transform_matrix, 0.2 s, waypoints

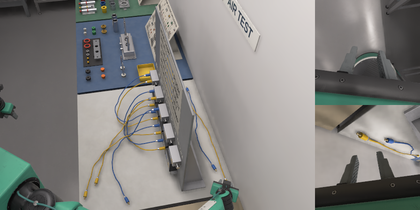R 606 -738 81, 74 10 -67, -13 99 0, 36. L 395 346 163, 25 9 -96, 34 -94 0, 40. Base. Camera -94 -759 1355, 58 31 -76, 47 -88 0
right matrix: -0.660 -0.132 0.739 0.606 -0.088 0.991 0.098 -0.738 -0.746 0.000 -0.666 0.081; gripper: 0.036
left matrix: 0.906 0.341 0.251 0.395 0.330 -0.940 0.086 0.346 0.266 0.005 -0.964 0.163; gripper: 0.040
base: 0.000 0.000 0.000

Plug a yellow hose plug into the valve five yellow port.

right matrix: -0.661 -0.130 0.739 0.617 -0.089 0.991 0.095 -0.738 -0.745 -0.003 -0.667 0.071
left matrix: 0.906 0.341 0.251 0.395 0.330 -0.940 0.087 0.346 0.265 0.004 -0.964 0.163
